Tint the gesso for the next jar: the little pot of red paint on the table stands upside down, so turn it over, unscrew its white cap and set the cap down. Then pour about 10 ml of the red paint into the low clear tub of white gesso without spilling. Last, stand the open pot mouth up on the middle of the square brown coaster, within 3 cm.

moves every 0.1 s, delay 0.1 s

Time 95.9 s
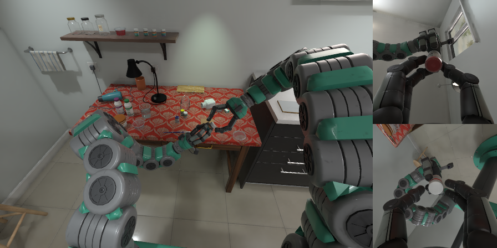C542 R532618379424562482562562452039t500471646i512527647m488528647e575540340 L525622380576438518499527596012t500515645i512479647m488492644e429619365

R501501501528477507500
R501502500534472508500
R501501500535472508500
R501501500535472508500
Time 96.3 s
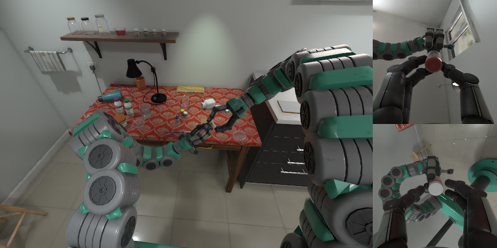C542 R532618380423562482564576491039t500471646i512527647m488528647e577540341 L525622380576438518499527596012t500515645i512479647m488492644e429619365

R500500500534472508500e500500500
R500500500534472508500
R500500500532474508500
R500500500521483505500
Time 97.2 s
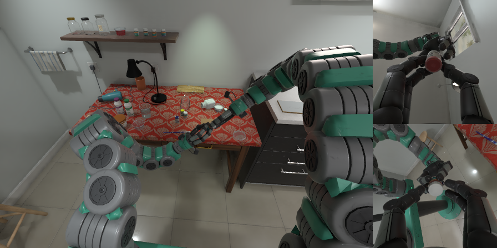C542 R532618380424562482534562571039t500471646i512527647m488528647e578539341 L525622380576438518499527596012t500515645i512479647m488492644e429619365

Rt500505500i500495500m500495500
Rt500505500i500495500m500495500
Rt500505500i500495500m500495500
Rt500505500i500495500m500495500
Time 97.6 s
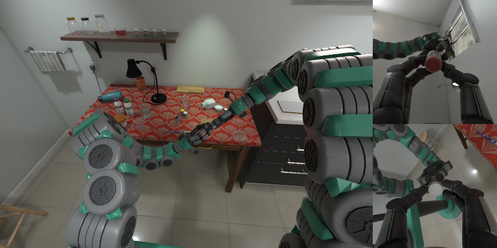C542 R532618380424562482534562571028t500477646i512522646m488522647e578539341 L525622380576438518499527596012t500515645i512479647m488492644e429619365

Rt500501500i500495500m500495500
Rt500506498i500496499m500496499
Rt500517493i500488496m500488496
Rt500527487i500481492m500481492
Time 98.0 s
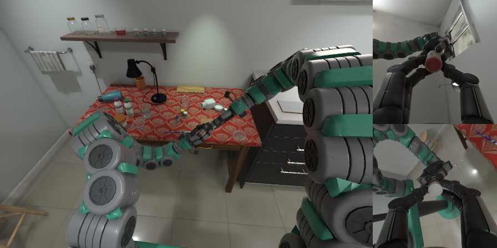C542 R532618380424562482534562571023t500479646i512519647m488519647e578539341 L525622380576438518499527596012t500515645i512479647m488492644e429619365

Rt500529485i500478490m500478490
Rt500528485i500477490m500477490
Rt500528486
Lt500486494i500522492m500501500
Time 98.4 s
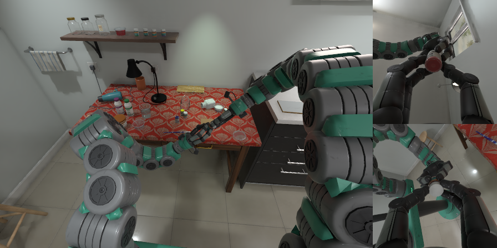C542 R532618380424562482534562571019t500482644i512518646m488518646e578539341 L525622380576438518499527596013t500515645i512479647m488492644e429619365

Rt500527486 Lt500483492i500524490m500503499
Lt500481490i500526489m500506498
Lt500478489i500528487m500507497
Lt500476487i500531486m500507497
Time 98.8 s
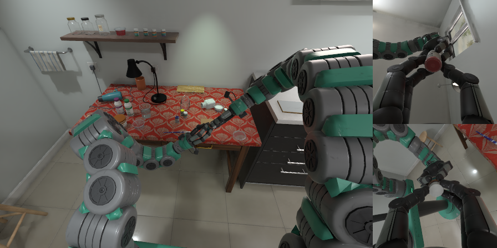C542 R532618380424562482534562571019t500482645i512517646m488518646e578539341 L525622380576438518499527596010t500514644i512479647m488495643e429619365

Lt500475486i500532484m500504498
Li500533484m500502499
Lm500501500
hold
hold
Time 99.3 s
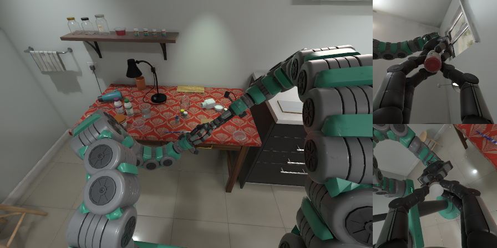C542 R532618380424562482534562571019t500482645i512517646m488518646e578539341 L525622380576438518499527596008t500513644i512479647m488498642e429619365

Lt500487495i500518494m500501500
Lt500499500i500501500m500500499
Lt500501500i500499500m500499500
Lt500501500i500499500m500498500
Lt500502499i500499499m500497500
Lt500502499i500498499m500496500
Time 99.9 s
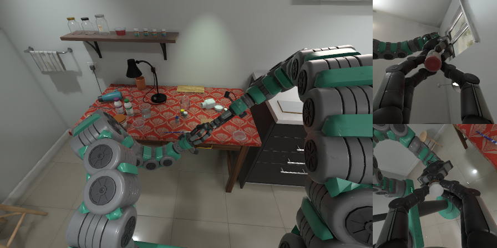C542 R532618380424562482534562571018t500482644i512517646m488518646e578539341 L525622380576438518499527596012t500516645i512476647m488497642e429619365

Lt500510500i500492500m500484503
Lt500512501i500493500m500481504
Lt500509501i500496500m500483504
Lt500504501i500501500m500489502
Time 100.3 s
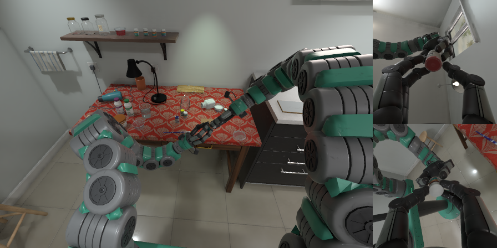C542 R532618380424562482534562571018t500482644i512517646m488518646e578539341 L525622380576438518499527596035t500527645i512470647m488480645e429619365

Li500503500
Li500504500
hold
Li500501500
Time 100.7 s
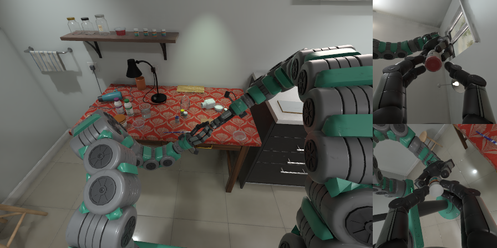C542 R532618380424562482534562571018t500482644i512517646m488518646e578539341 L525622380576438518499527596037t500528646i512473647m488474646e429619365

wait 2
R500500500499501500500t500527487m500476489 L501501500
R500500500497502500500 L502503499
R500500500497502500500 L503504498
L504505498
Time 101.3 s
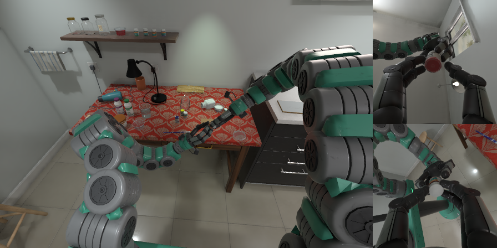C542 R532618380423562482535563569018t500482645i512517646m488518646e578539341 L525623380576438518499527596037t500528646i512473647m488474646e429620365

L503504499
hold
hold
L500499500
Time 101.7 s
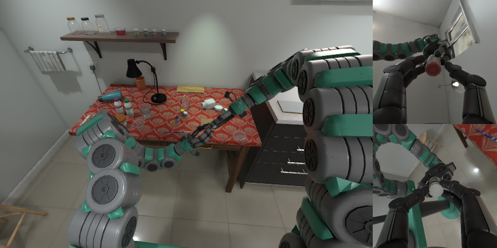C542 R532618380423562482535564568018t500482645i512517646m488518646e578540341 L526624379576438518499527596037t500528646i512473647m488474646e431621365

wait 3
Lt500495500i500505500m500504501
hold
Lt500495500i500505500m500504500
Lt500495500i500505500m500506500
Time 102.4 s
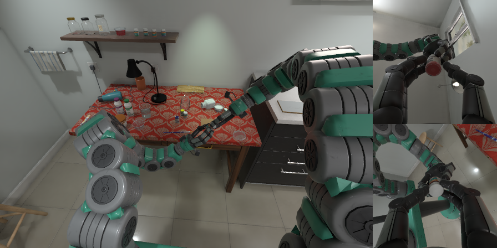C542 R532618380423562482535564568018t500482645i512517646m488518646e578540341 L526624379576438518499527596029t500524646i512477647m488477647e431621365

Lt500495500i500505500m500506500
Lt500495500i500505500m500505500
Lt500495500i500505500m500500499
Lt500498499i500501499m500502499
Lt500488495i500509497m500511496
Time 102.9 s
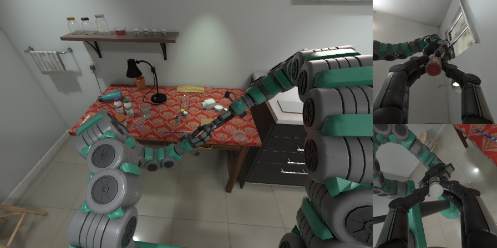C542 R532618380423562482535564568018t500482645i512517646m488518646e578540341 L526624379576438518499527596021t500519646i512482647m488480647e431621365

Lt500479490i500516493m500519493
hold
hold
Lm500517494
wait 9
R501501502
